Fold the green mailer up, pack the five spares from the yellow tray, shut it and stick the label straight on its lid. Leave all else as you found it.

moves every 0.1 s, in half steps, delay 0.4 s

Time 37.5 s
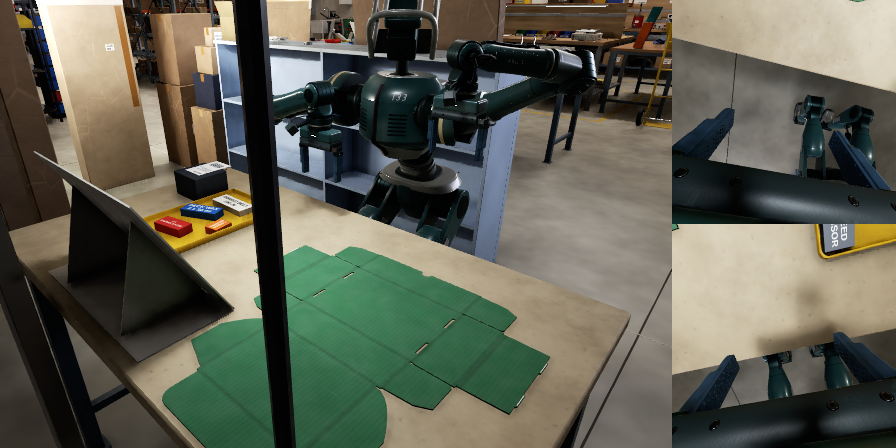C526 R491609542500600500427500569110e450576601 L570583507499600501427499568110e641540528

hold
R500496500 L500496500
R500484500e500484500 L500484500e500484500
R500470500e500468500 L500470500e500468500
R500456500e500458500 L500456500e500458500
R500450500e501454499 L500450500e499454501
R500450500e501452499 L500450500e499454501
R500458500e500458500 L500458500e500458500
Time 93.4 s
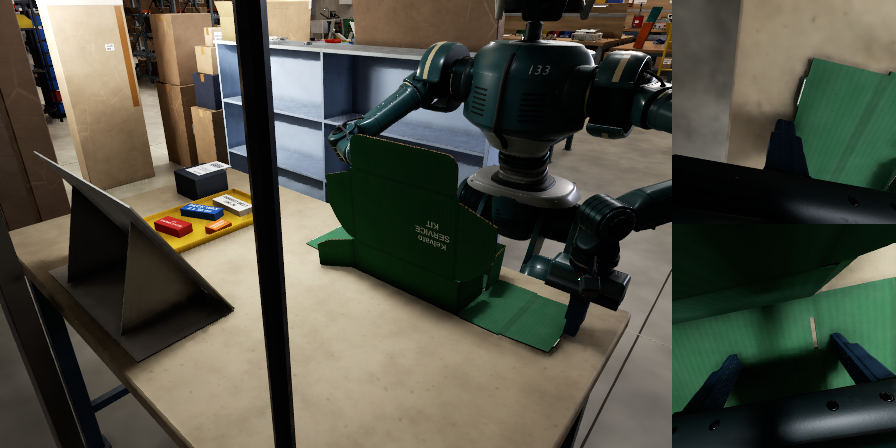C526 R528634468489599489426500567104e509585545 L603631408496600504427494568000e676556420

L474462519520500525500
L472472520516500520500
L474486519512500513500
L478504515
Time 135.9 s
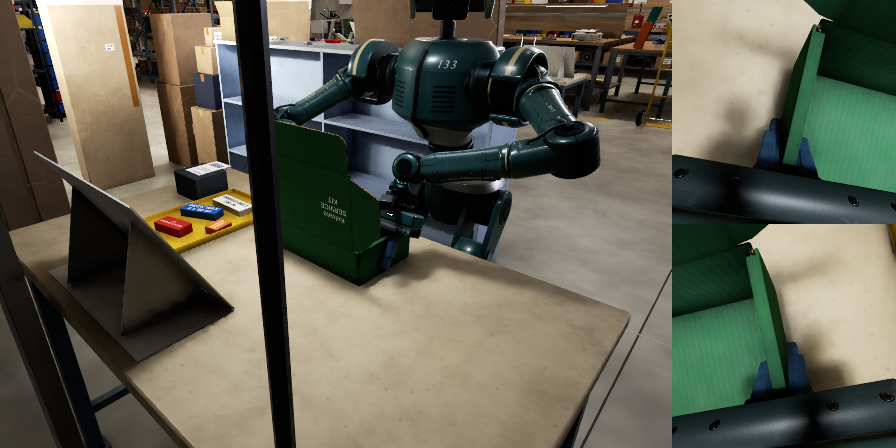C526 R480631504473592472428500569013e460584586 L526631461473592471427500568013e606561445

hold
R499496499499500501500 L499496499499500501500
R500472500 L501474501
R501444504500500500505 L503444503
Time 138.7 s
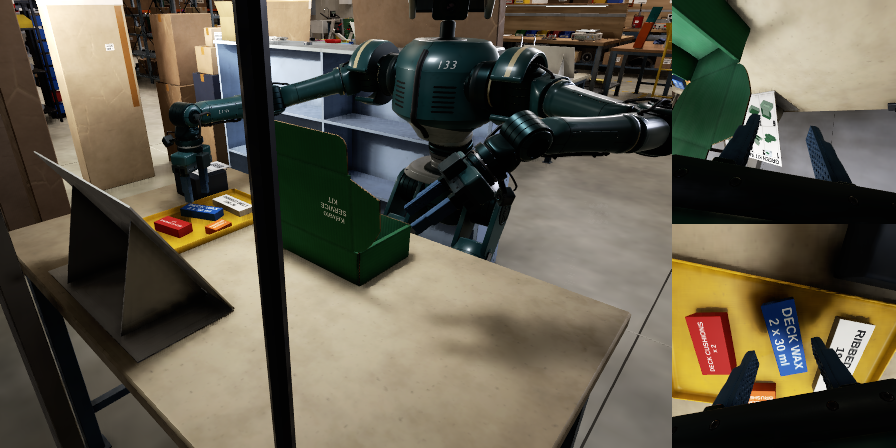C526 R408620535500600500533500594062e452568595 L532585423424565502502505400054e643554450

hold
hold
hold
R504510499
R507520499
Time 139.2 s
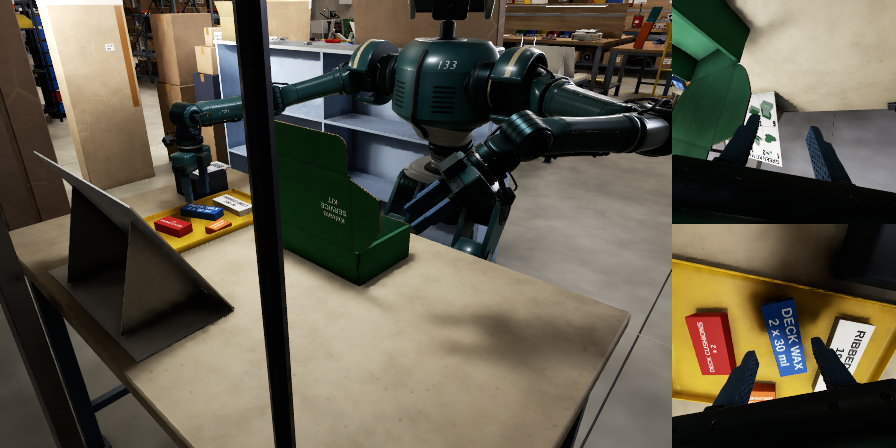C526 R408619535500600500533500594062e452567596 L533585423424565502502505400054e644554450

R508536500500502500500
R506546500
R504542499
R501532499
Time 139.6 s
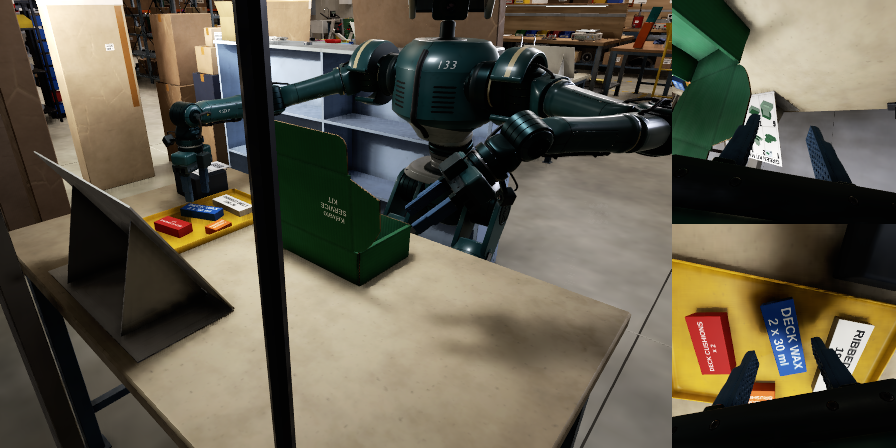C526 R409622535500600500533500594062e453568596 L533585423424565502502505400054e644554450

R500518500
R500508500
hold
hold
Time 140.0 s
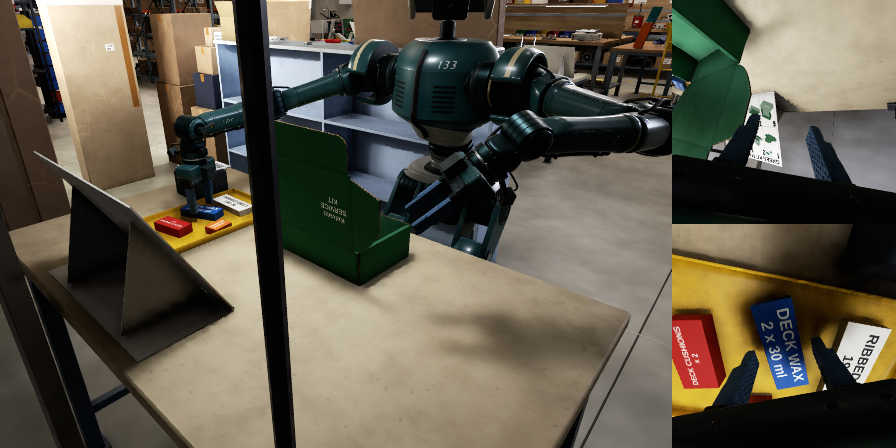C526 R410630535500600500534500594062e453572596 L533585423424565502502505400054e644554450

R500500500500500500484
hold
hold
hold
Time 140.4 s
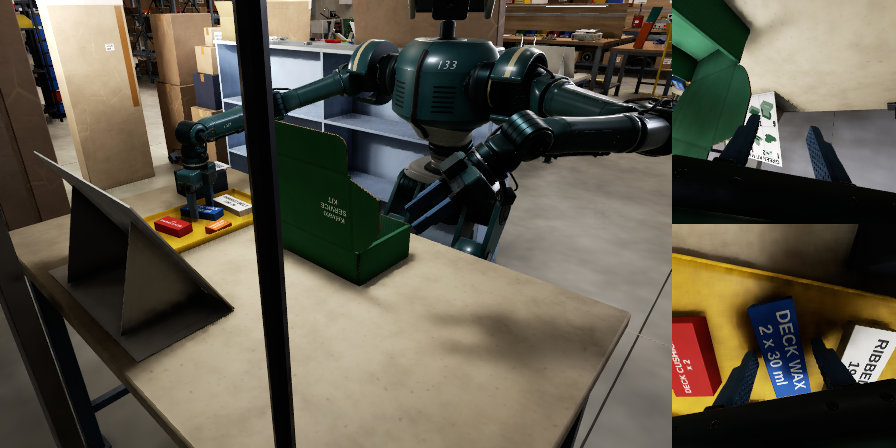C526 R410631535500600500534500594062e454572596 L533585423424565502502505400054e644554450

R500498500500500500485
hold
hold
hold
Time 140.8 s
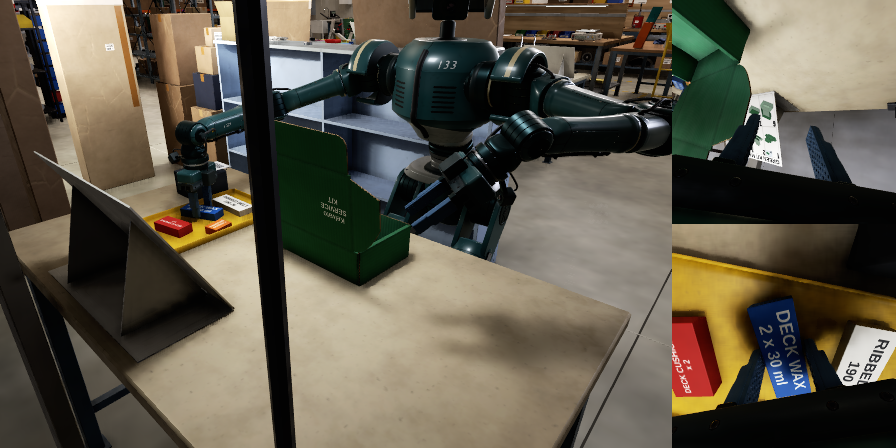C526 R410631535500600500534500594046e454572596 L533585423424565502502505400054e644554450

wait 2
R500490500
R500474500
R503442500500496500500
R508414500500490500500
R530402497500478500500
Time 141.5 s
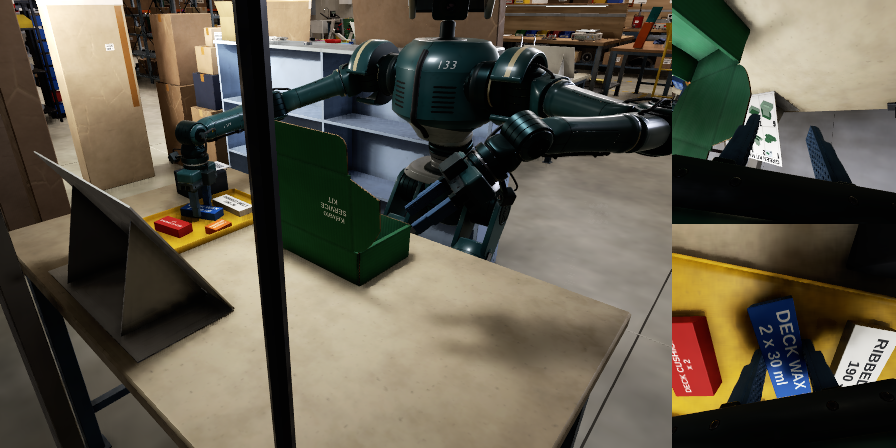C526 R410631535500600500534500594041e454572596 L533585423424565502502505400054e644554450

R554410496500468500500
R582434494500464500500
R606460491501462499500
R621484485501460499500
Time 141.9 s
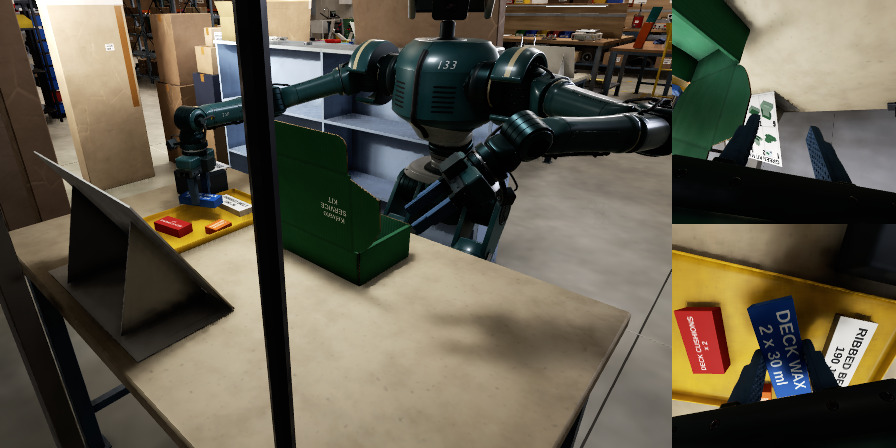C526 R413614535500600500526500597041e452566599 L533585423424565502502505400054e644554450

R624496480501460499500
R623500470501460499500
R619500457500460497500e498500460
R614502443500460497500e498490442
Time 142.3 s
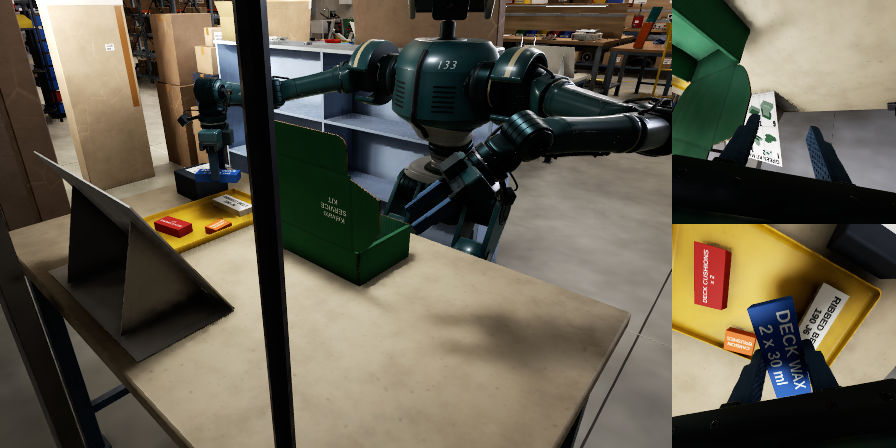C526 R431604533499600500501500600041e452564604 L533585423424565502502505400054e644554450

R610500433500460497500e500486424
R603498428501462499500e507492408 L500500500
R599498424500462500500e513486403
R597504422499460499500e520486404
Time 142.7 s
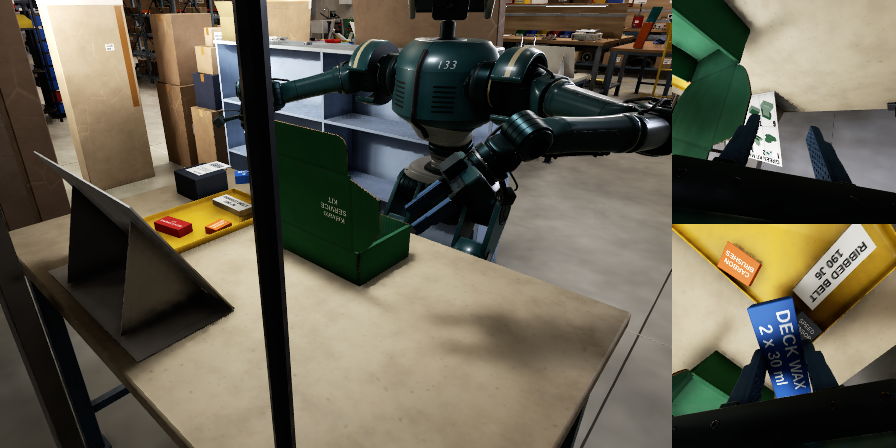C526 R460604524500600500467500594041e452564597 L533585423424565502502505400054e644553450

R593516427499462499500e528498408
R575544440500470500500
R552570459500480500500
R528584477497490500500
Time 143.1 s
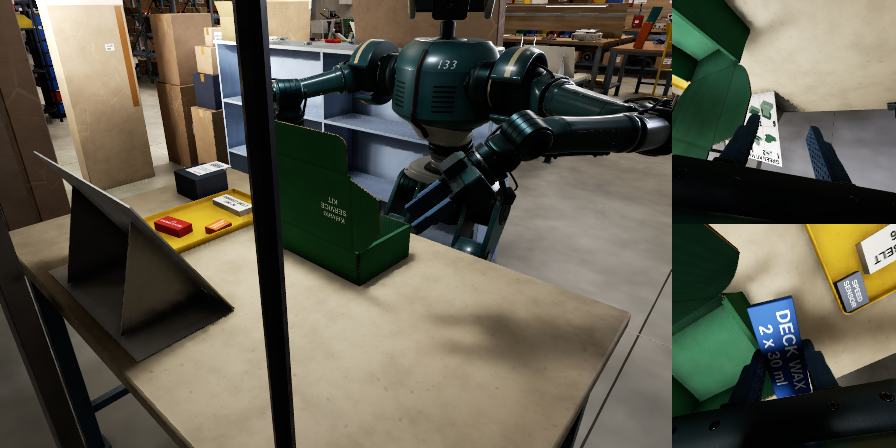C526 R479603509500600501444499583041e454561576 L533585423424565502502505400054e644553450

R510582490
R501564499499500499500
R499546501
R497532500
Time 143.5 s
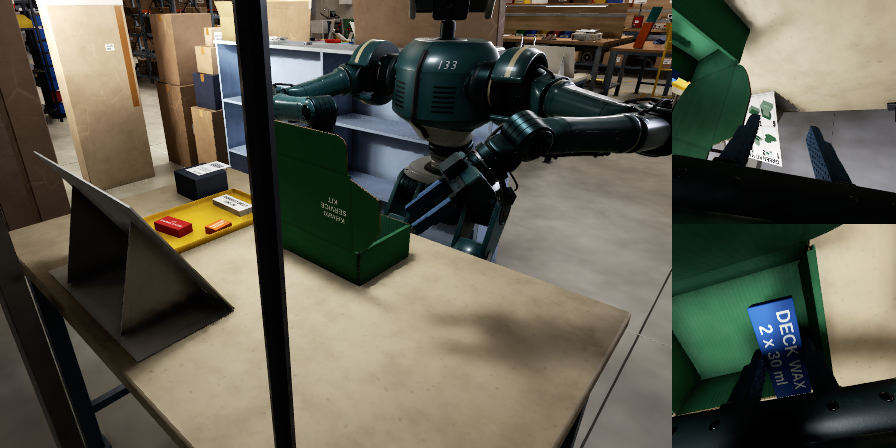C526 R494615498500600501428499570041e460567564 L533585423424565502502505400054e644554450

R500526500
R500518500
R500510500500500500514
hold
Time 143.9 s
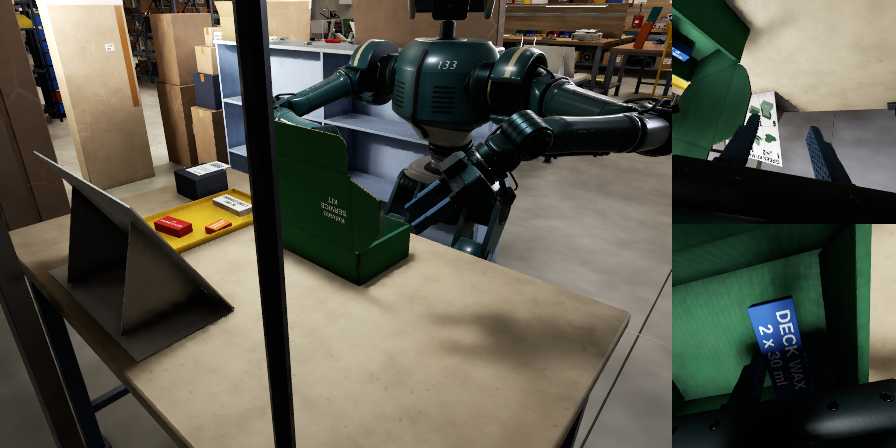C526 R495628497500600500428500569041e462572565 L533585423424565502502505400054e644554450

R500500500500500500503
R500500500
hold
hold
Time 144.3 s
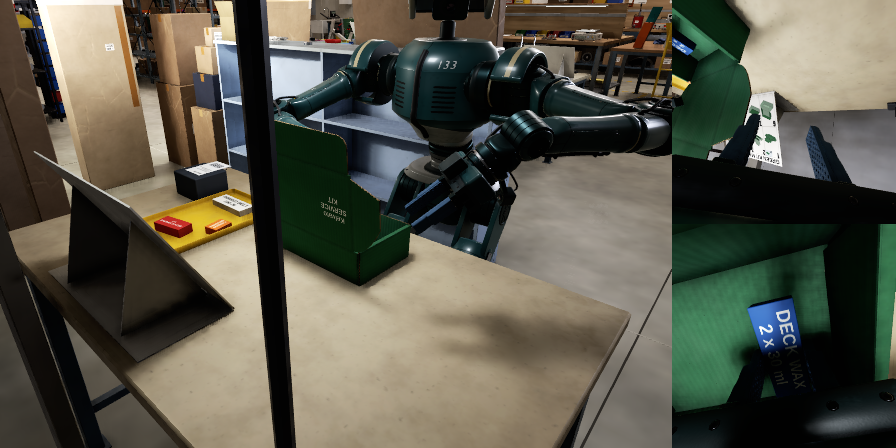C526 R495631497500600500428500569051e462573565 L533585423424565502502505400054e644554450

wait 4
R500482500
R500460500
R499428501500504500500
R494406505500508500504
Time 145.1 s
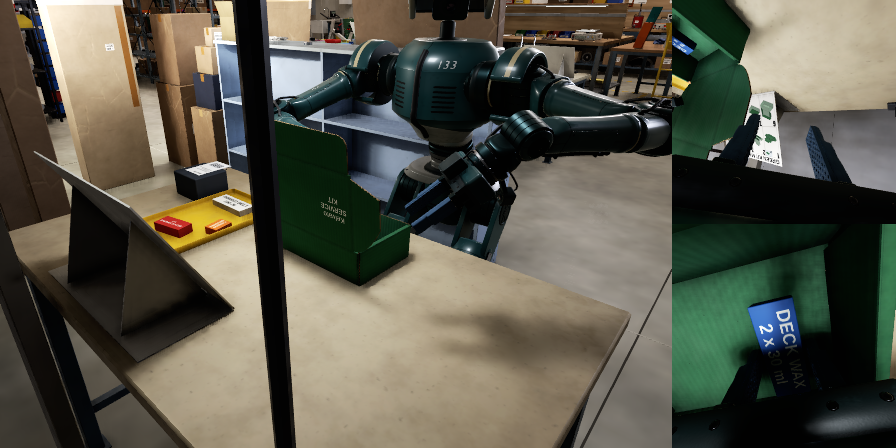C526 R495631497500600500428500569049e462573565 L533585423424565502502505400054e644554450

R477402519500522500500
R456418535500538500500
R433446554500548500500
R416474568500554500506
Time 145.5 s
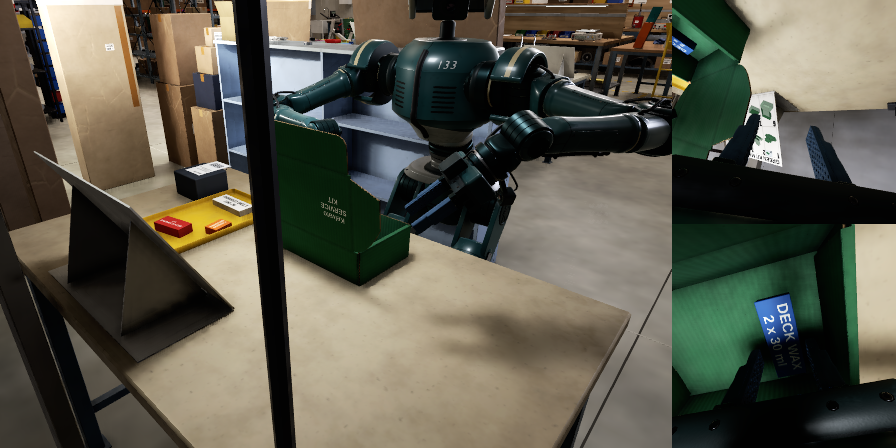C526 R494614498500600500432501573053e460567565 L533585423424565502502505400054e644554450

R407492573501558499500
R407500573501558499500
R404504573501558501500
R403504575501558501506
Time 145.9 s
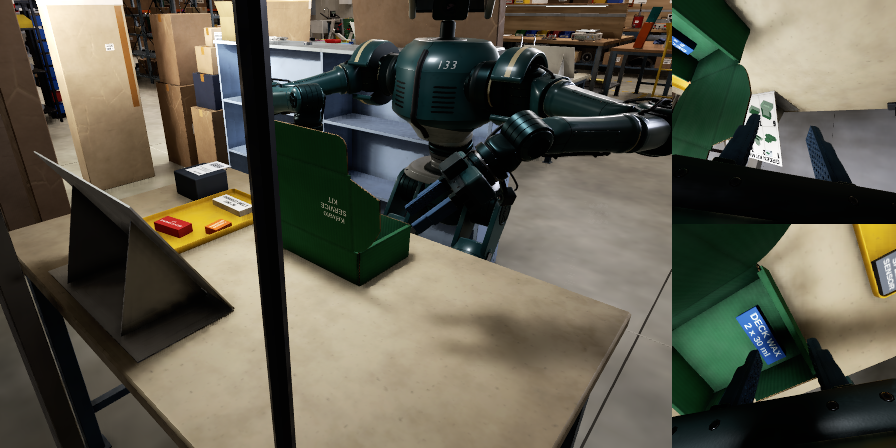C526 R480604509500600499459501591059e453561579 L533585423424565502502505400054e644554450

R404508573500556500500
R403512572500558500500
R404518571501558499500
R407528565500556500505
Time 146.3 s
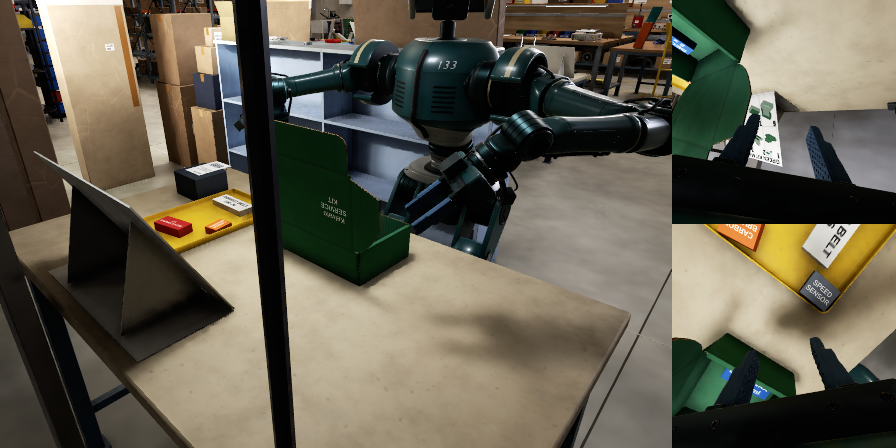C526 R459604525500600500503500600065e451560599 L533585423424565502502505400054e644554450

R418546555501554501500
R435560545501548501500
R461556526500532500500
R481542512500518500500
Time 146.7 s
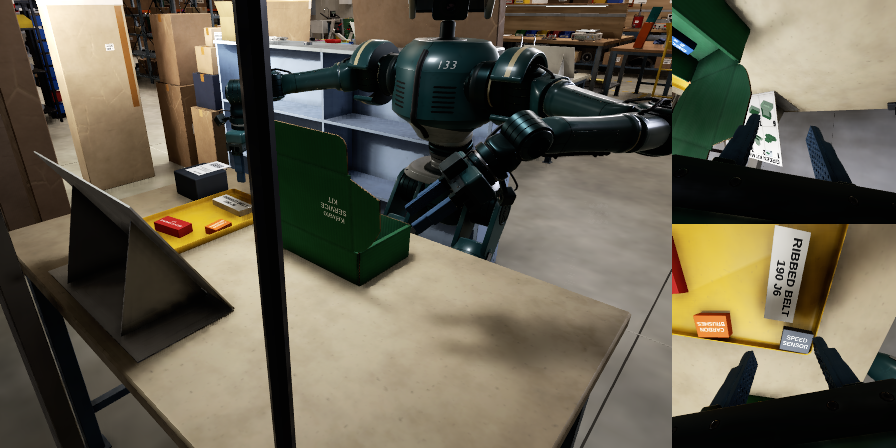C526 R438608541500600500545500589070e452559614 L533585423424565502502505400054e644554450

R493522504501508501500
hold
R501500499
hold
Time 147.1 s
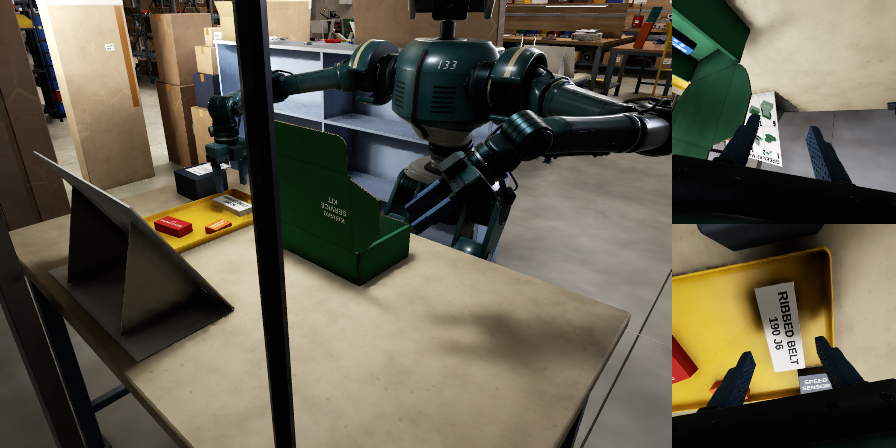C526 R428620547501600500567499574070e453562618 L533585423424565502502505400054e644554450

hold
R500508500
R500520500500502500500
R501534501
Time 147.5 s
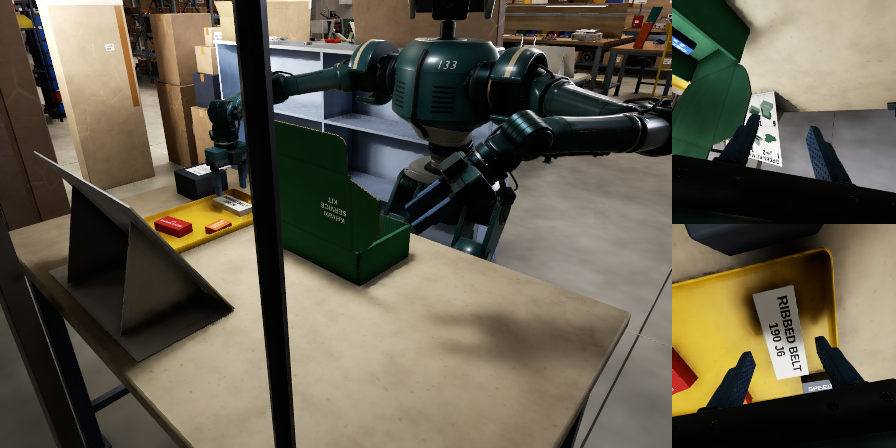C526 R428621547500600501568499574070e453562618 L533585423424565502502505400054e644554450

R501544501500502500500
R500540500
R499528499
R500514500
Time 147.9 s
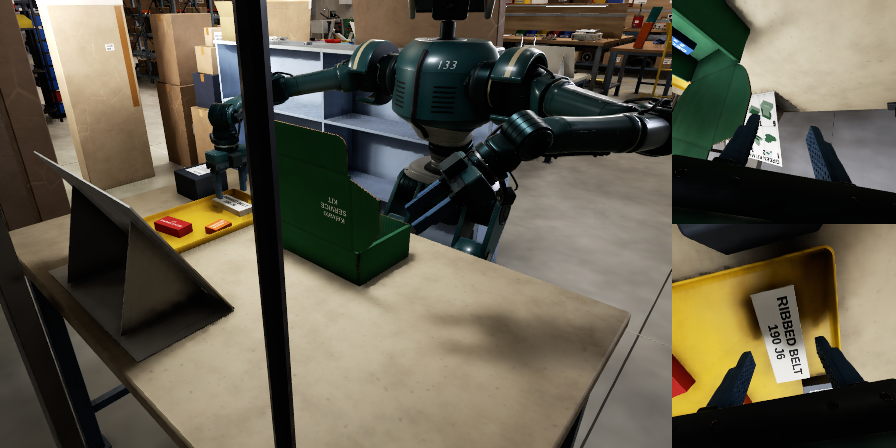C526 R428625547500600501568499573070e454563617 L533585423424565502502505400054e644554450

R500506500
hold
hold
R500498500500500500483
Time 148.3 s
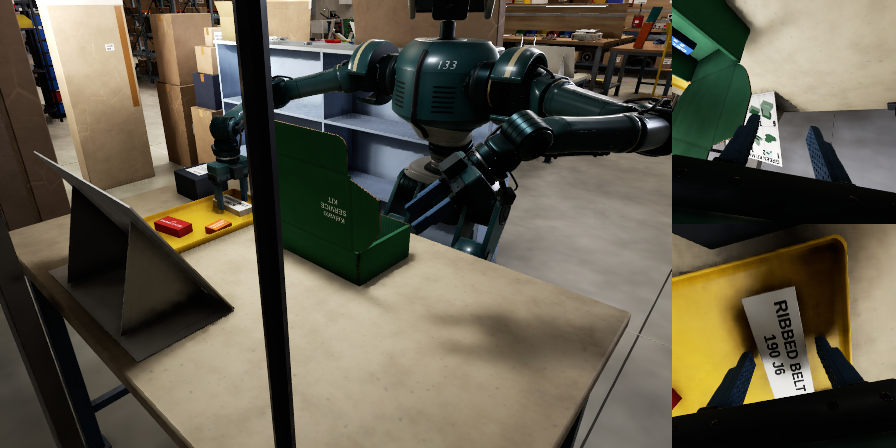C526 R428632547500600501569499573070e454565617 L533585423424565502502505400054e644554450

hold
hold
hold
R500500500500500500486
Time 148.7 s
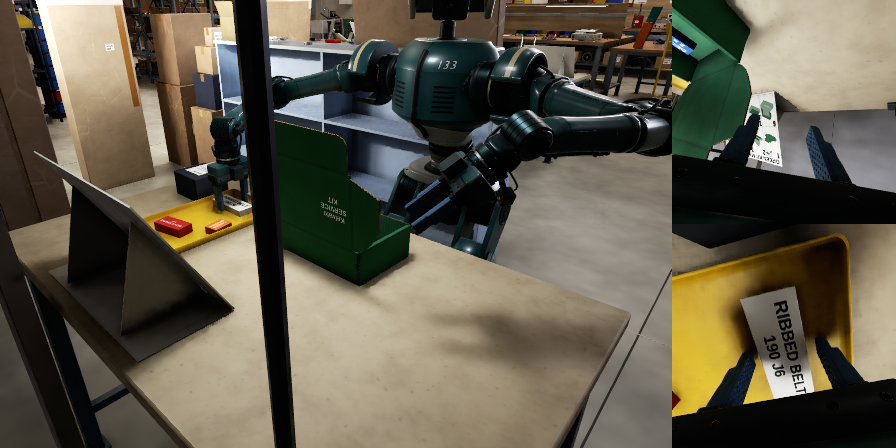C526 R428632548500600501569499573064e454565617 L533585423424565502502505400054e644554450

hold
hold
hold
hold
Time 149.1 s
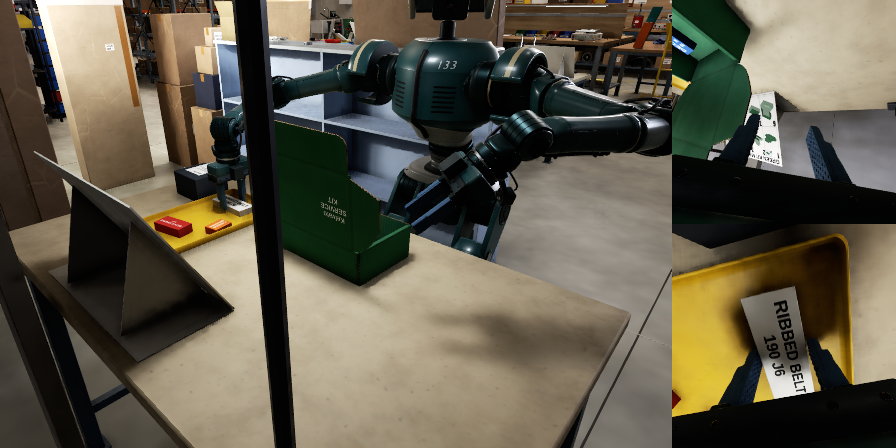C526 R428632547500600501569500573049e454565617 L533585423424565502502505400054e644554450

hold
R500490500
R500474500
R501442499
R507414496
R523402487
R542406472
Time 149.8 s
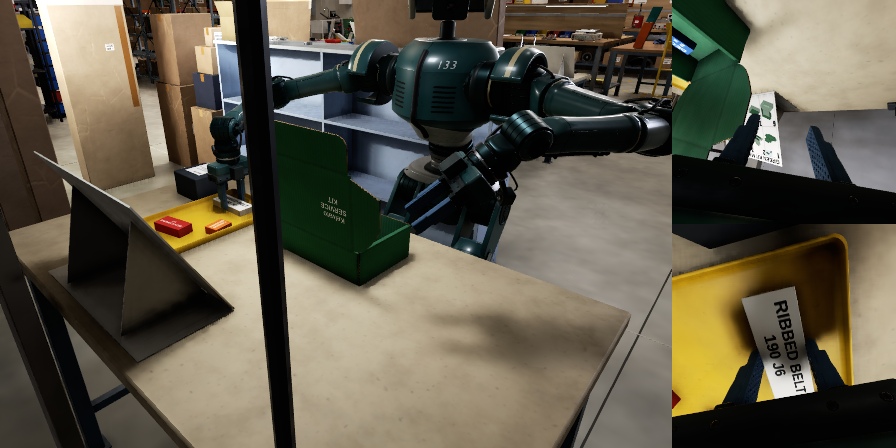C526 R428629548500600501569500573048e454565617 L533585423424565502502505400054e644554450

R567432454500500500500
R585462439
R596484432e491502440
R600494428
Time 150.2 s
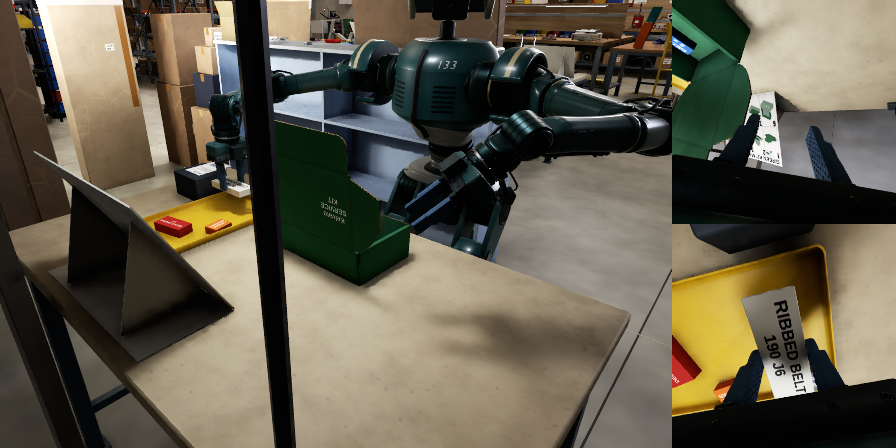C526 R432612545500600500569500573048e453560616 L533585423424565502502505400054e644554450

R603498425
R600500425
R600498425
R601498424499502499500
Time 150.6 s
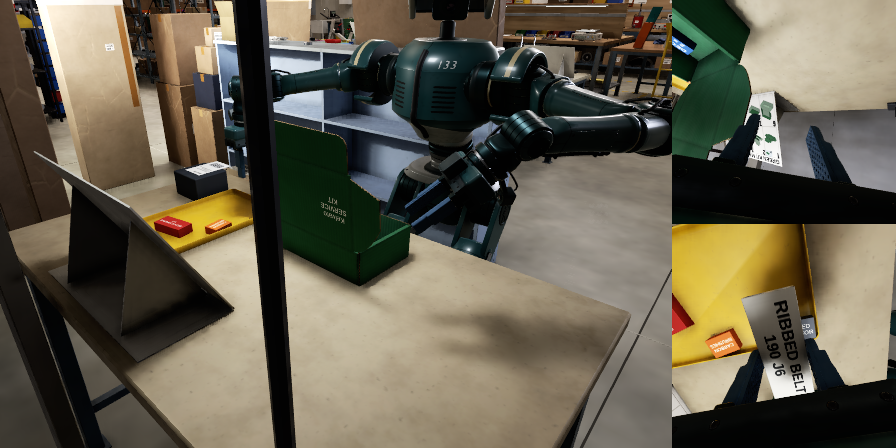C526 R454604530500600501569500573048e451560604 L533585423424565502502505400054e644554450

R600498425e519486403
R600498425e527482398
R600498425e536492401
R600500425
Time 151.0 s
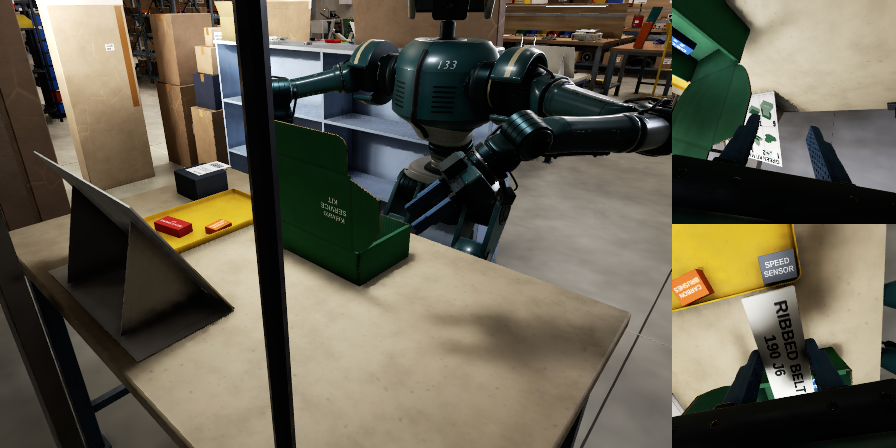C526 R473604515500600501569500573048e453563583 L533585423424565502502505400054e644554450

R599504424
R591518431
R575546443
R552572459
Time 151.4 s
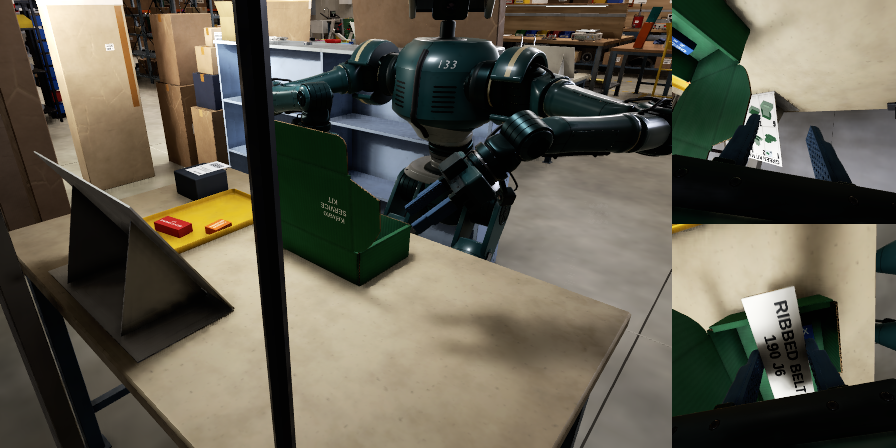C526 R498603497500600501569500572048e461560560 L533585423424566502502505400054e644554450

R528584480
R509584495
R500568500
R497546500
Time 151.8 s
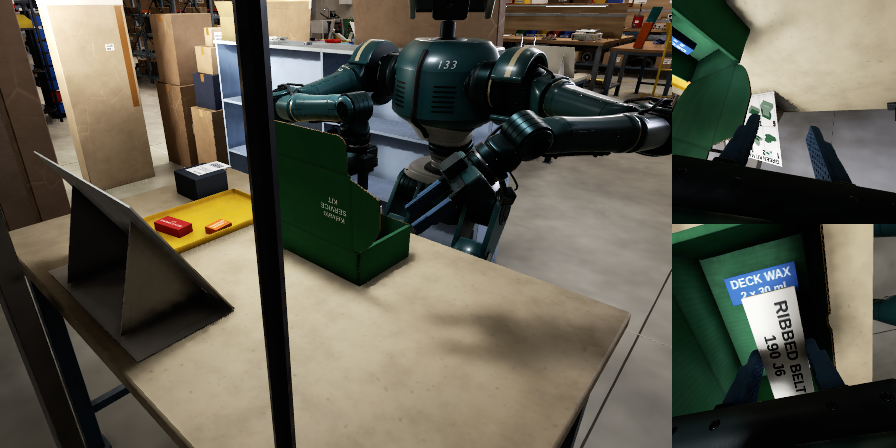C526 R514610485500600501569500572048e473564546 L533585423424565502502505400054e644554450

R497532500
R499526501
R499518501
R500510500500500500514
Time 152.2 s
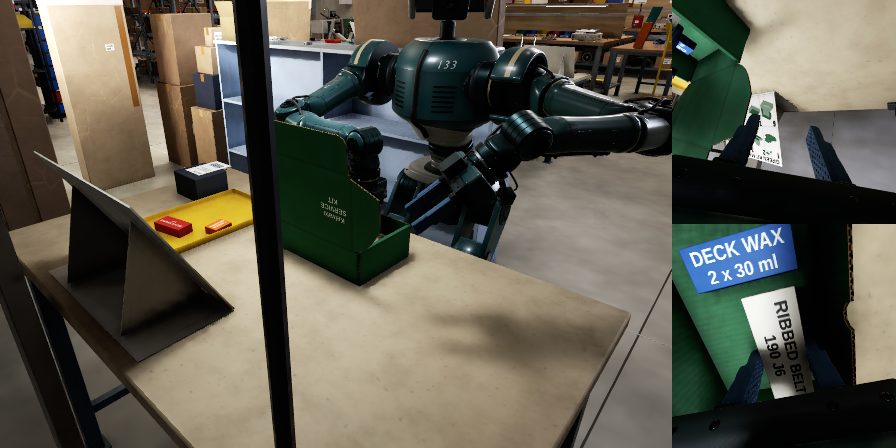C526 R516627483500600500569500572048e475571546 L533585423424565502502505400054e644554450

R500504500
hold
R500500500500500500494
hold
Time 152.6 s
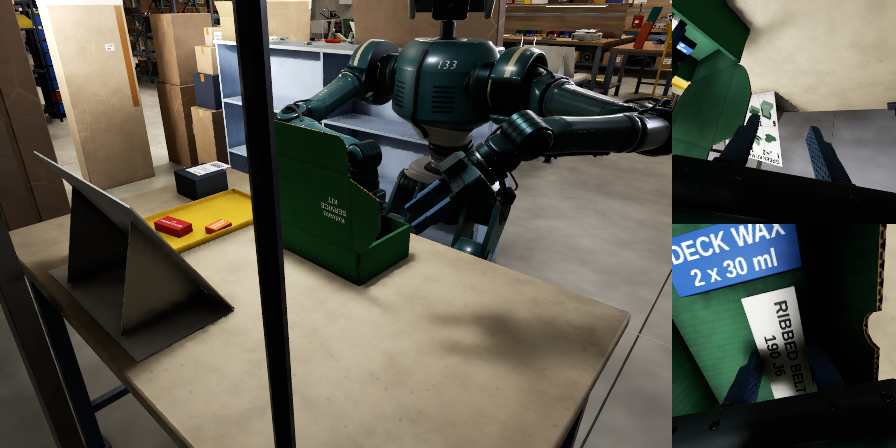C526 R516631483500600500569500572050e475573546 L533585423424565502502505400054e644554450

hold
hold
hold
hold
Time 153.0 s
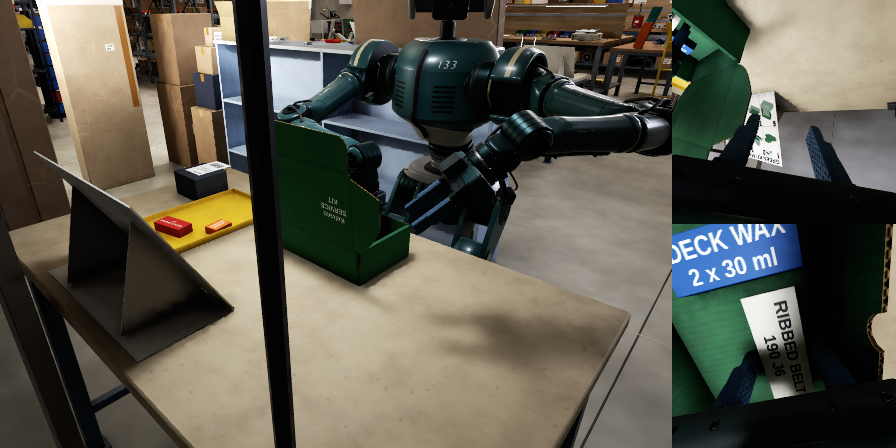C526 R516632483500600500569500572056e475573546 L533585423424565502502505400054e644554450

hold
R500482500
R500458500
R496424501500502500500
R493402507500506500508
R474400519497514503500
R454416535493524504509
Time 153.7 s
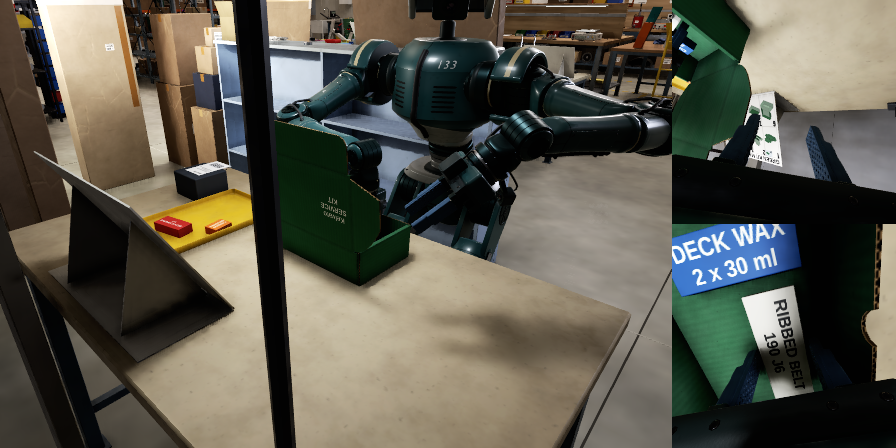C526 R516627483500600500569500572056e475571546 L533585423424565502502505400054e644554450

R426446556491530503500e443488570
R409476569491532503505
R399494576490534504500
R397500577490536504505
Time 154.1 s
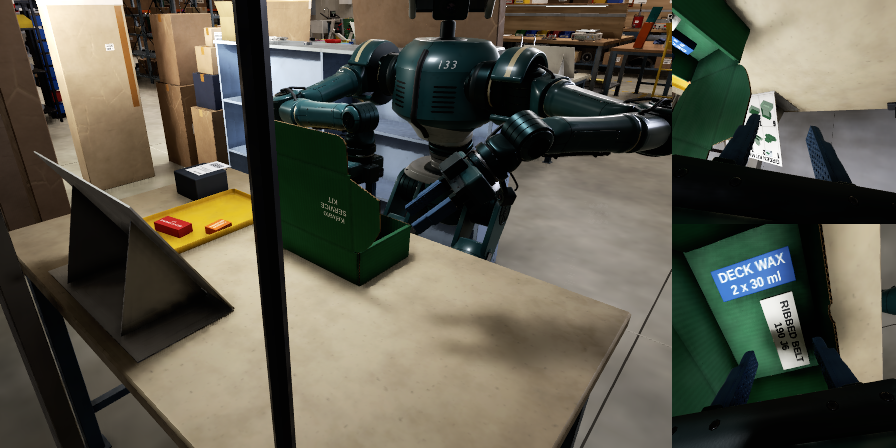C526 R510607488498600497577504564069e468561550 L533585423424565502502505400054e644554450

R399502576490536501500
R399502576490536501505
R397502577490534501500
R396502573489534500505
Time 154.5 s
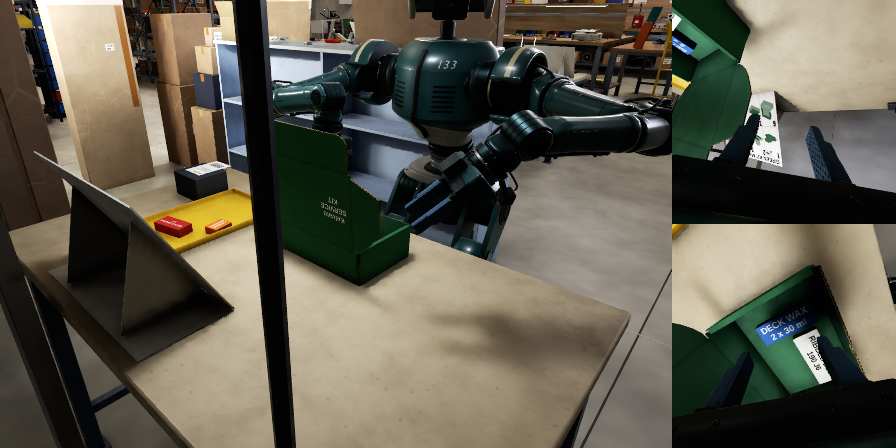C526 R489604503494599490590510542079e455562573 L533585423424565502502505400054e644554450

R393502562487534501500
R387504552487534501505
R382506532487534498500
R375506510486534497505
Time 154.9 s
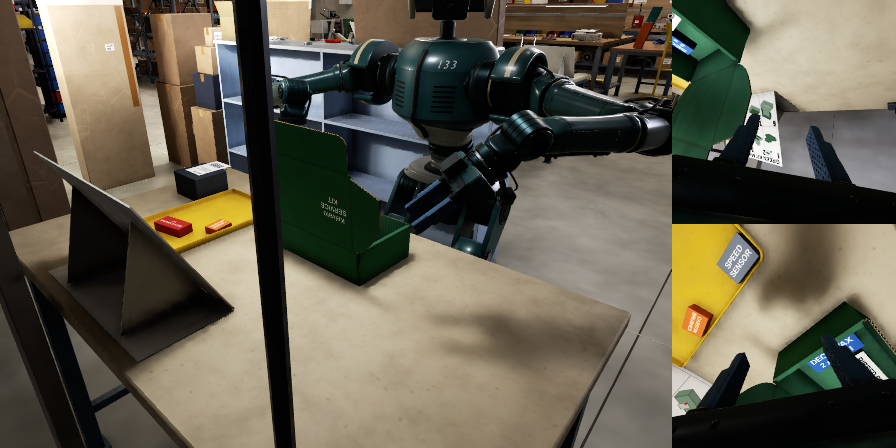C526 R467604520491598483598512516089e451561600 L533585423424565502502505400054e644554450

R374510492486534497500
R378510478484532498508
R378516469484532498500
R382524465485532495500
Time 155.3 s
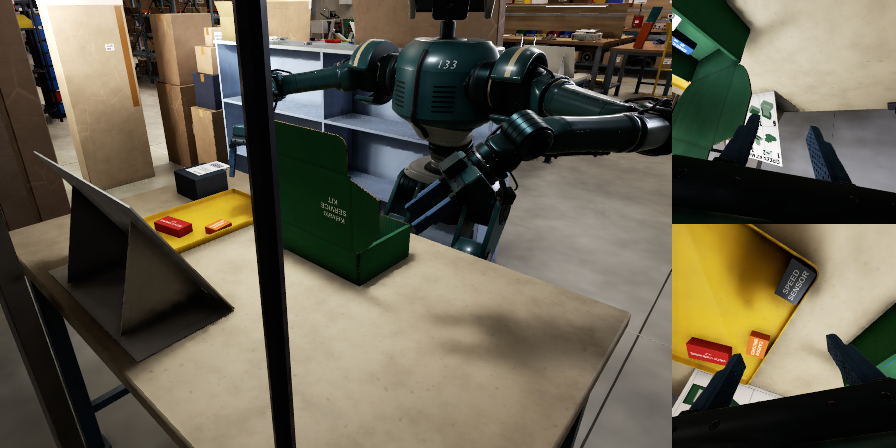C526 R440605527486596476599511488099e453560615 L533585423424565502502505400054e644554450

R396540463485532495500
R415552465486528497500
R443550471490520498500
R471536478494510500500
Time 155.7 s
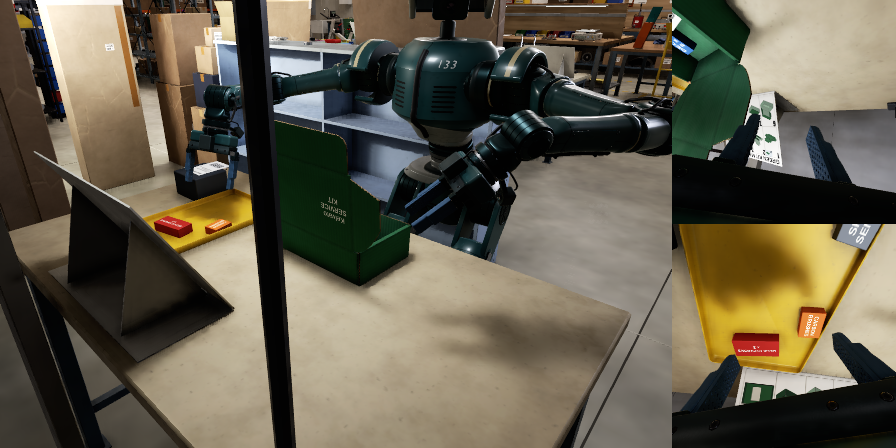C526 R413609522483594469593505463107e452563608 L533585423424565502502505400054e644554450

R489520486
hold
hold
hold
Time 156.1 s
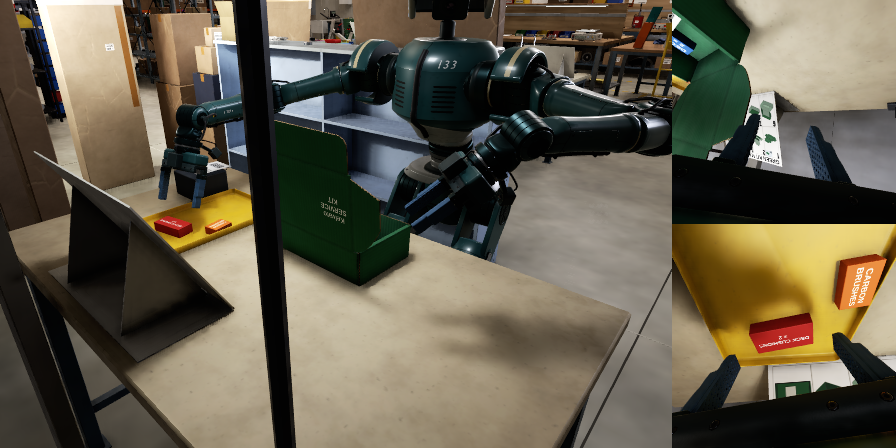C526 R400619516480592466586500449107e452567598 L533585423424565502502505400054e644554450

R499508499500502500500
R497516494
R495528489500502500500
R492536486
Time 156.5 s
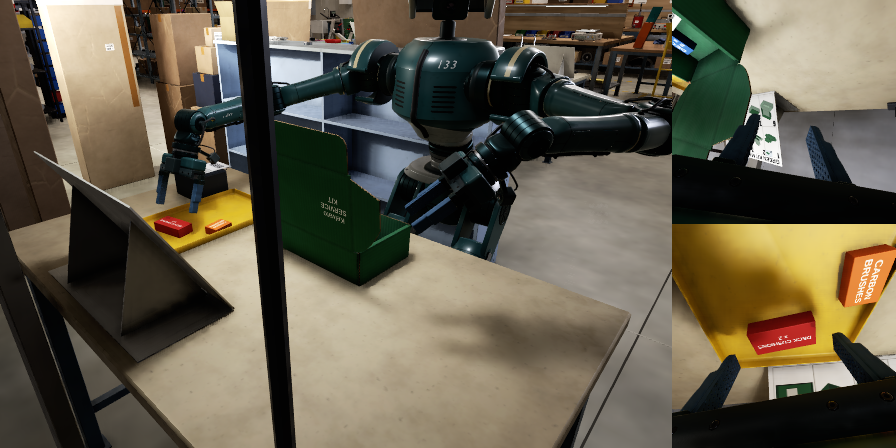C526 R399619515480592465586500449107e452567597 L533585423424565502502505400054e644554450

R491538484500502500500
R492536486
R493526490
R496516496
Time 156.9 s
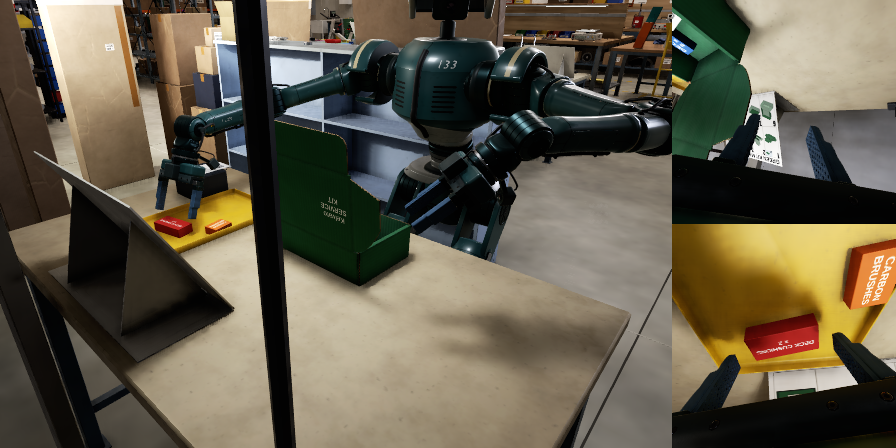C526 R398625514479592466585500448107e453570594 L533585423424565502502505400054e644554450

R500508497
hold
R500500500
R499500501500500500494
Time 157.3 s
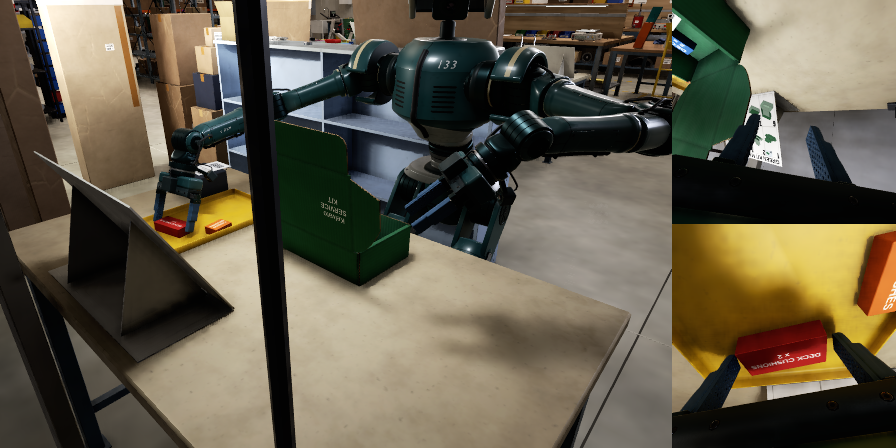C526 R397631511479592466585500447107e454572589 L533585423424565502502505400054e644554450

hold
hold
R500500500500500500486
hold
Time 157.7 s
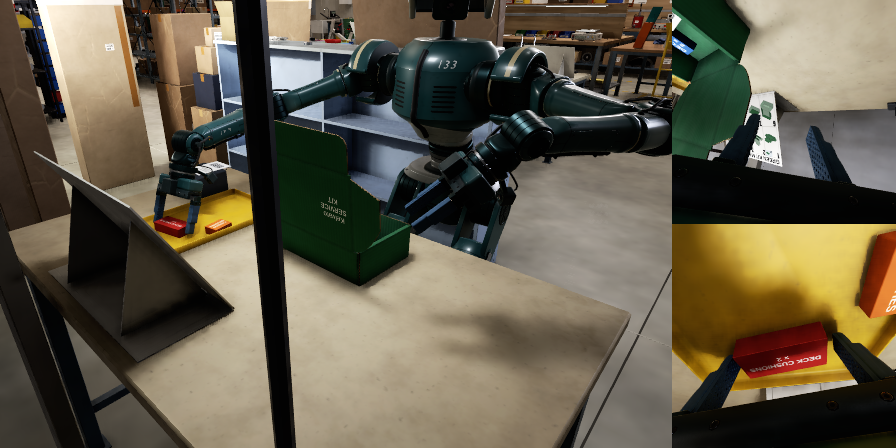C526 R397631511479592466585500447101e454572589 L533585423424565502502505400054e644554450

hold
hold
R500500500500500500490
hold
